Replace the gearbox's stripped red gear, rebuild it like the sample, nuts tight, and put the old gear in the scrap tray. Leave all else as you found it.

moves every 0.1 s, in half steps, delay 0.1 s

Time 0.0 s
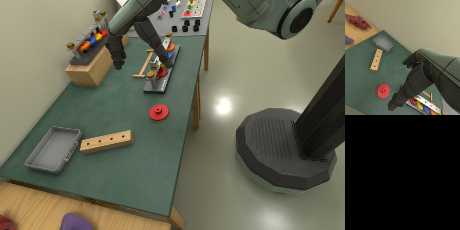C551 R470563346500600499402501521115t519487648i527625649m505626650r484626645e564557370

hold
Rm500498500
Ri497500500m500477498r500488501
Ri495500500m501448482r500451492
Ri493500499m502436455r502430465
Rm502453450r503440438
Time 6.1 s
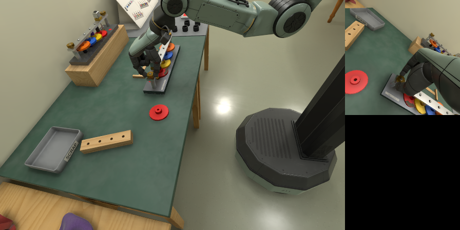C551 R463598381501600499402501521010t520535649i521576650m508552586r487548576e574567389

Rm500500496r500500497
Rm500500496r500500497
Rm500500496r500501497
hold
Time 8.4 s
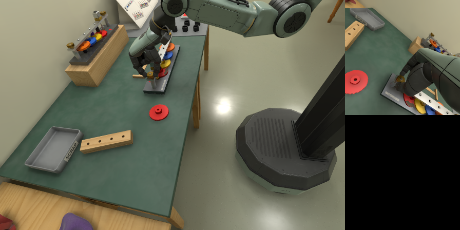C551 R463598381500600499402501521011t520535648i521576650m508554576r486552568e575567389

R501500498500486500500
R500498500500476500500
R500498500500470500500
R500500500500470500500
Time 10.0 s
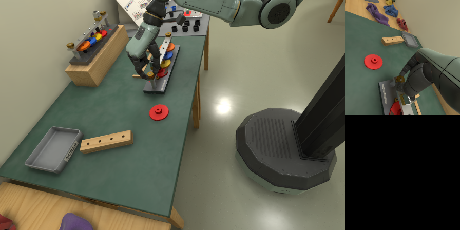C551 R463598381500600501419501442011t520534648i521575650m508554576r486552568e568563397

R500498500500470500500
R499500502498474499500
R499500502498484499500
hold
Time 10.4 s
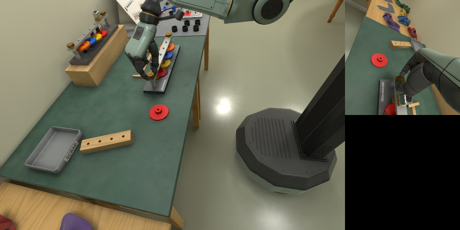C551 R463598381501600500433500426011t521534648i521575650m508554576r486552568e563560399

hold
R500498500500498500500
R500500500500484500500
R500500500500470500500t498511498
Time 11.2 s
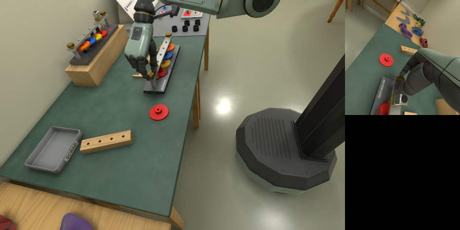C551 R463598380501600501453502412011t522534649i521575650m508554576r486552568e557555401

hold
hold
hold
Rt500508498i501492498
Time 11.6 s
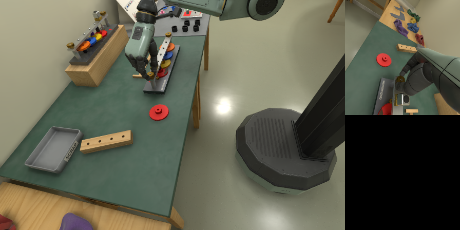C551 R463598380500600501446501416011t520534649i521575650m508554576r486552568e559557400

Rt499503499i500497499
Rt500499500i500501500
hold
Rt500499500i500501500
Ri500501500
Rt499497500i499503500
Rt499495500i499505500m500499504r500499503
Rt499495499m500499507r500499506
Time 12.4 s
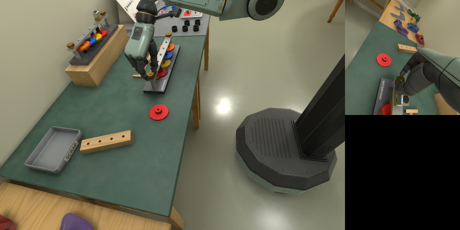C551 R463598380500600501446501416014t520533649i521578650m508554576r486552568e559557400

Rt499495499r500499506
Rr500499506
Rt498495500m500498505r501499505
Rm500498505r501498505
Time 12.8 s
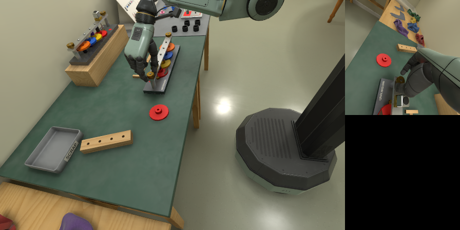C551 R463598380500600501446501416017t520531648i520582650m508552582r486550575e559557400

hold
Rm500501502
Rm500501502
hold
Rt497495500m500501502
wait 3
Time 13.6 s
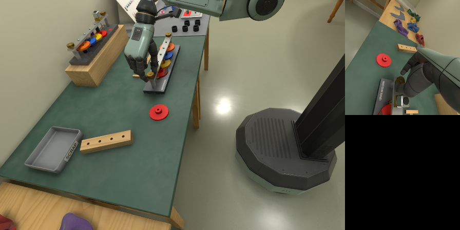C551 R463598380500600501446501416017t520531648i520582650m508552589r487548579e559557400

R502500508500502500500t497494501
hold
R500500500500498500500
hold
hold
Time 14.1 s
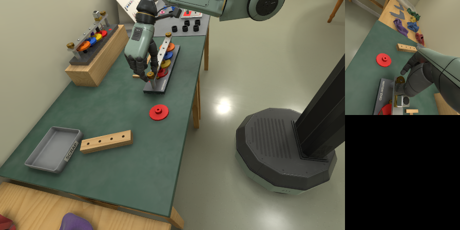C551 R463598380501600502445502416018t519530649i520582650m508552589r487548579e559557400

hold
hold
R502498504497484501500t498496500
R502498504497468501500
R499500504500462500500
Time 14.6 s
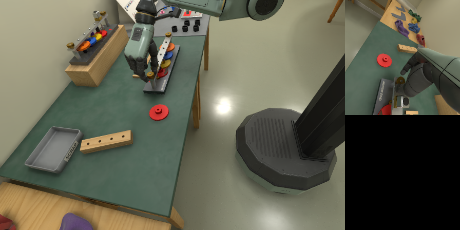C551 R463598379500600501449501414019t520529649i520582650m508552589r487548579e558556400

R496500507500460500500t496497500
R496500507498460499500t495496500
R496500509498464499500t493497499
R496500509500478500500t491496499
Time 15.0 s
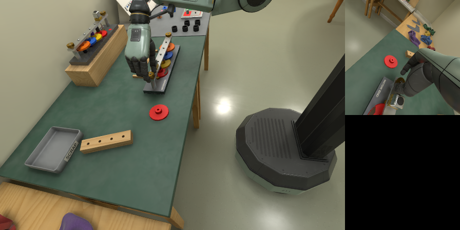C551 R463598379500600502476502403018t524530649i520582650m508552589r487548579e551549401

R495500508499490502500t490496499
R493500507497496501500t489495499
Rt488495499
Rt487495499
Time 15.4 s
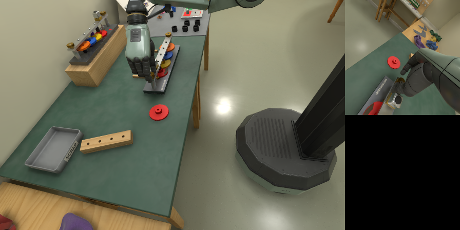C551 R464598379500600502485502401017t524531649i520582650m508552589r487548579e548547401

Rt491498500i500498500
R496500507t494500500i500495500
R497500505499498502500t495500500
R499500502499500502500t496500500i501495500
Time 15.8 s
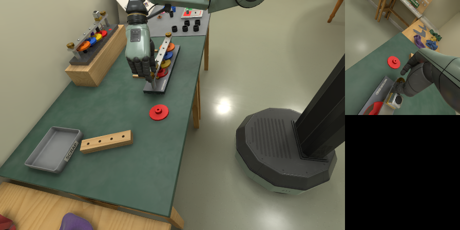C551 R464598379500600502485502401016t524531649i520580650m508552589r487548579e549547401

Ri501495500
R499500502500500500500i501495500
R500500500i500495500
Ri500495500
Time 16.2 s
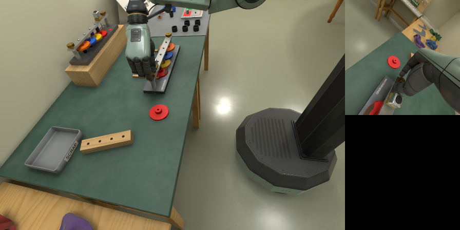C551 R464598379500600503484503401012t523532649i521574650m508552589r487548579e549548401

Ri501495500
Ri501494500
Rt497506499i500497499
R500500500500500500500t498511498i501493497m500500497r500500498
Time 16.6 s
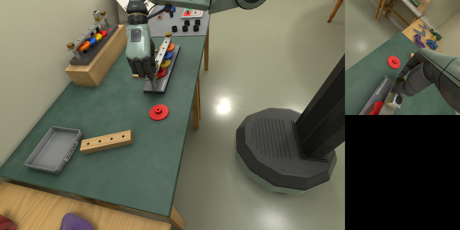C551 R464598379500600503484503401011t522530649i522569651m508552589r487548579e549548401

Rt498514497i501491496m500499496r500500496
hold
Rm500500496r500500496
Rm500500496r500500497
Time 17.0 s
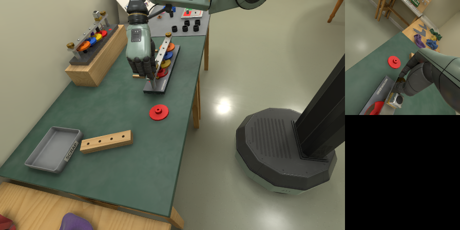C551 R464598379500600503484503401009t522532649i522569650m508551586r487548576e549548401

R498498499m500500496r500500497
Rm500500496r500501497
hold
Rm500500496r500501497
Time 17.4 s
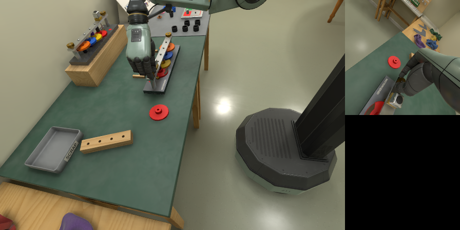C551 R464598379500600503484503401009t522532649i522569650m509552581r487549572e549548401

R501498498
Rm500501497r500501497
hold
hold
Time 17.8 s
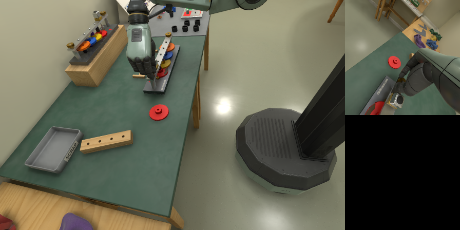C551 R465598379500600503484503401009t521533649i522569650m509552577r487550569e550548401

Rm500501499r499502499
hold
R498498499
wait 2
R500500500t500506499i501496499
Rt501500500i500501500
Rt500499500
Rt500499500
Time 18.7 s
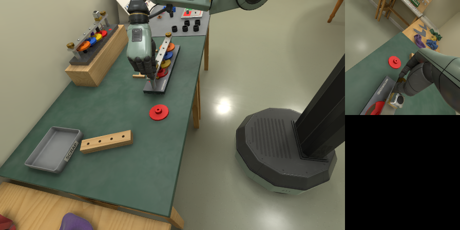C551 R465598379500600503484503401010t520532649i522569650m509554576r486552567e550549401

Rt500499500i500501500
Rt500498500
Rt500494500i499506500m500500501r500500501
Rt499492499i498512500m500500502r500498505
Rt499492499i498510500m500499509r501497508
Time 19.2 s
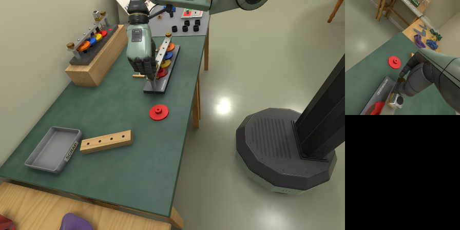C551 R465598379500600503484503401014t521531649i521573650m509554576r486552568e550548401

Rt499492499m500499506r501497508
Ri500502500m500497506r500499506
Rt498492500m499498505r500499505
hold
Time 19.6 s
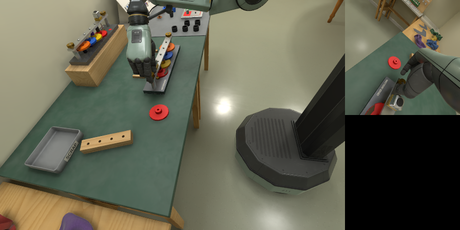C551 R465598378500600504484504401019t520529648i520582650m509551584r486549577e550549401

hold
Rt498492501m500501502
hold
Rt498491501
Rm500501501
Rm500501501
Rt498491500
Rm500501501
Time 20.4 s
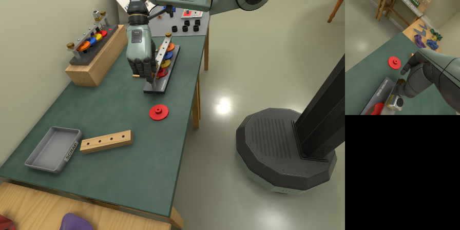C551 R465598378500600504484504401020t520528649i520582650m508552589r487548579e550549400

Rt498490500
Rt497490500
hold
Rt497489500
hold
R498498511
Rt497489500
R500498512
Rt497488500
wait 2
R497498512500508500500
R493498515500524500500
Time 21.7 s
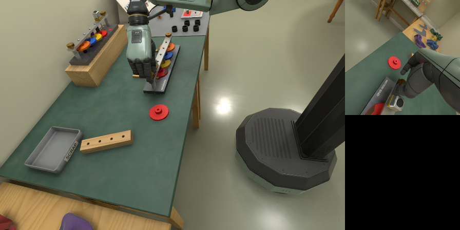C551 R465598378500600504484504401021t520527648i520582650m508552590r487548579e550549400

R492498516499534502500
R504498501500488500500t497488501
R510502492t499497501
Rt501502501
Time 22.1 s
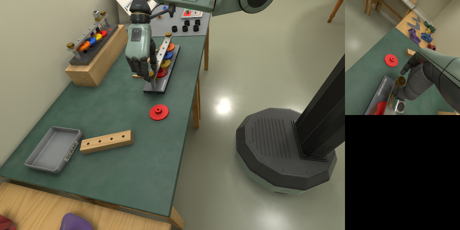C551 R464598379501600504477505403030t517518649i520582650m508552590r487548579e551550401

R499502497t502508500
Rt502509499
R503498499499498502500t502499499i499507500
R500500500500496500500t501493500i499509500
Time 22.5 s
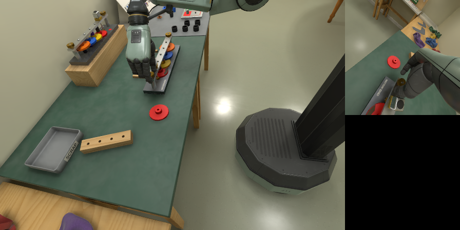C551 R464598378501600504481504402024t518524649i520582650m508552590r487548579e550549400

R499500502500494500500i499508500
R499500502500492500500t500494500
R501500503500492500500t500496500
R502500501500492500500t499496500
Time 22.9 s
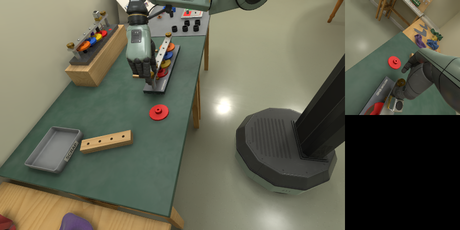C551 R464598378500600504486504401034t520519649i519591650m508552590r487548579e549548400

R502502501498492499500
R499502502498492499500
R499502502500492500500t499497499
R499500502500492500500t499499499
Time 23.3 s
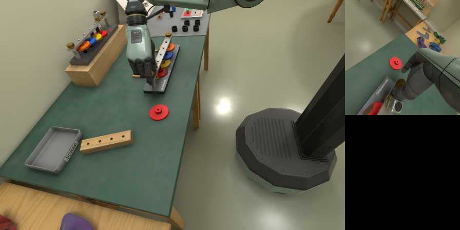C551 R464598378500600504492504400036t520517649i519591650m508552590r487548579e548546400

Rt500501500
hold
Rt500501500
Rt500501500
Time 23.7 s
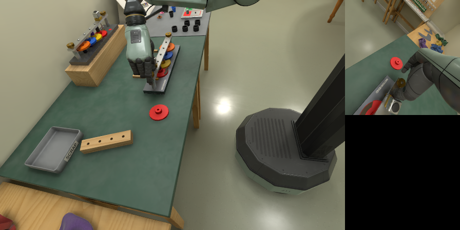C551 R464598378500600504495504400037t519516649i519591650m508552590r487548579e547545400

hold
hold
hold
hold
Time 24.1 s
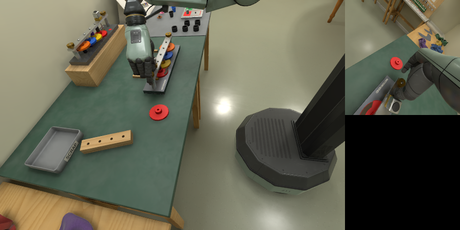C551 R464598378500600504495504400036t519517649i519591650m508552590r487548579e547545400

hold
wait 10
R500498500
hold
hold
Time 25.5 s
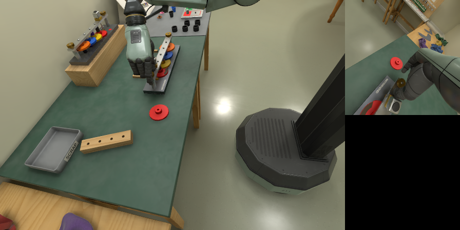C551 R464598378500600504495504400036t519517649i519591650m508552590r487548579e547545400

hold
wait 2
R499500502500508500500
R498500503500522500500
R498500503500530500500
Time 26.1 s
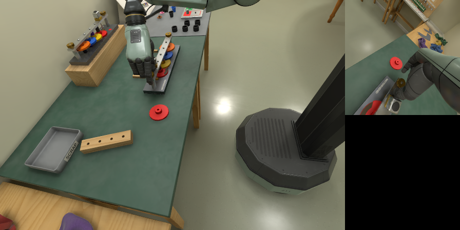C551 R464598378500600504493504400036t519517649i519591650m508552590r487548579e547546400

R497498505500532500500
R497500505500534500500
R498500503500536500500
R498500503500536500500
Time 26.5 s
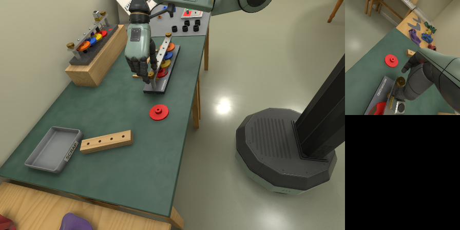C551 R463598380502600504468504405035t519518649i519591650m508552590r487548579e553551401

R499500504501536503500
R501500503501530503500
R499500502500516500500
hold
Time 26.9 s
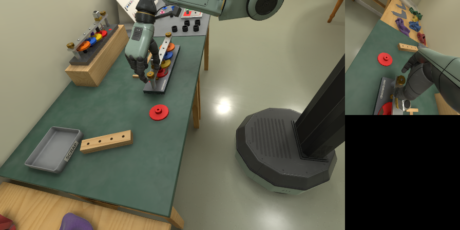C551 R463598381502600504444504417035t519518649i519592650m508552590r487548579e559557400

R496500502
hold
R499500502
hold
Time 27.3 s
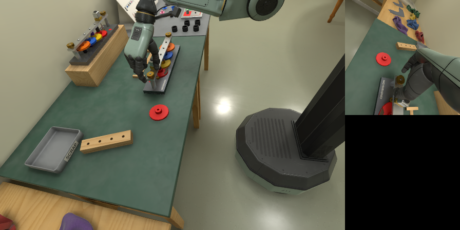C551 R463598381502600503443504418035t520518649i519592650m508552590r487548579e559557400

hold
Rt500503500i500497500
Rt500505500i500495500
Ri500495500
